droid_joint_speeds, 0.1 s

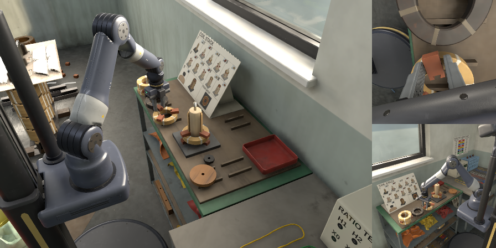R joints -43 49 82 0 50 -63, 419 334 64, 0 0 -100, 96 27 0, 33. Torso joints 531. Base. Camera 119 -799 881, 28 73 -62, 92 -39 -4

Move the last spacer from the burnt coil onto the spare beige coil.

[0.00, 0.00, 0.00, 0.00, 0.00, 0.00, 0.64, 0.000, 0.000, 0.000, 0.00]
